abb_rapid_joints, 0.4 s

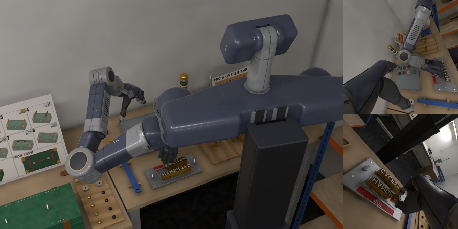R joints -34 65 -88 20 115 -88 -151, 338 191 862, -6 29 -95, -98 -21 0, 3, tips 16 34 124, 17 59 126, 7 45 62, -10 43 56, -22 42 51. L joints 85 69 -71 108 95 -82 -33, 404 301 1106, 0 0 -100, -63 78 0, 96, tips 15 12 123, 21 -106 124, 4 -106 125, -13 -107 122, -28 -104 102. Torso joints 685. Base. Camera -804 438 2147, 73 -17 -66, -23 -97 0
T_ROB_R: MoveAbsJ [-34.2,65.1,-88.3,19.7,115.5,-87.5,-150.8], vmax, fine, tool0;
T_ROB_R: g_MoveTo 3.4;
T_ROB_R: Set_thumb [16.1,33.6,124.4];
T_ROB_R: Set_index [16.6,59.1,125.7];
T_ROB_R: Set_middle [6.8,44.9,62.3];
T_ROB_R: Set_ring [-9.7,43.3,55.5];
T_ROB_R: Set_little [-22.1,42.0,50.6];
T_ROB_L: MoveAbsJ [85.3,68.9,-71.3,107.6,94.8,-82.5,-32.8], vmax, fine, tool0;
T_ROB_L: g_MoveTo 96.0;
T_ROB_L: Set_thumb [15.0,12.0,123.1];
T_ROB_L: Set_index [21.1,-105.7,124.2];
T_ROB_L: Set_middle [4.0,-106.2,125.3];
T_ROB_L: Set_ring [-12.6,-106.9,121.5];
T_ROB_L: Set_little [-28.2,-104.4,102.2];
Set_torso [684.9];
Set_base [0.0,0.0,0.0];

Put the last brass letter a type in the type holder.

T_ROB_R: MoveAbsJ [-35.3,64.5,-87.9,17.5,115.2,-87.2,-152.1], vmax, fine, tool0;
T_ROB_R: g_MoveTo 0.0;
T_ROB_R: Set_thumb [18.1,48.3,119.5];
T_ROB_R: Set_index [18.5,44.1,120.4];
T_ROB_R: Set_middle [6.8,45.0,62.3];
T_ROB_R: Set_ring [-9.9,42.7,55.8];
T_ROB_R: Set_little [-21.8,42.0,50.6];
